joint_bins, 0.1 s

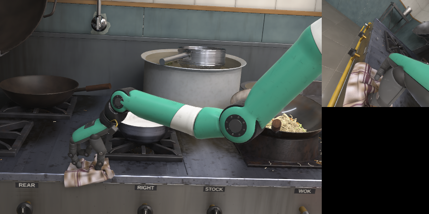R joints -10 29 64 5 -56 -24, 796 149 821, 8 -15 -98, 87 49 0, 27, tips 21 23 153, 22 86 154, 9 54 91. Camera -270 1067 1442, 62 -73 -29, -75 -66 6

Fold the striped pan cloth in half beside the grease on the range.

126 134 118 127 132 130 58 128 128 128 128 128 128 128 128 128
